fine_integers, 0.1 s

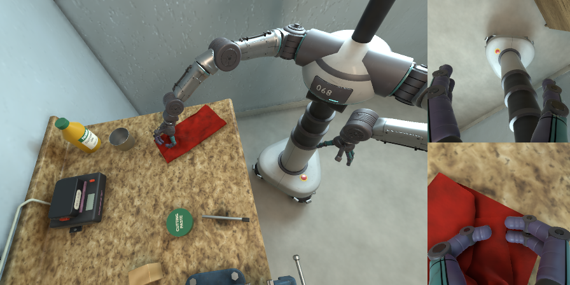R 519 -389 914, 62 -4 -79, 16 -97 17, 12, tips 0 -12 83, 8 11 85, -8 11 85. L 224 109 921, 0 0 -100, 0 -100 0, 83, tips 0 50 96, 8 -49 97, -8 -49 97. Camera 634 33 1569, -31 -37 -88, -60 79 -12
51917,-38939,91427,28482,3239,9795,1165,0,-1217,8349,760,1077,8471,-760,1081,8481,22403,10932,92122,31414,8,-5,8320,0,5004,9598,760,-4933,9671,-760,-4933,9671

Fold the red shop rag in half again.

51904,-38586,91291,28166,4193,9614,527,0,-964,8399,760,578,8470,-760,585,8481,22412,10931,92121,31414,6,-2,8320,0,5004,9598,760,-4933,9671,-760,-4933,9671
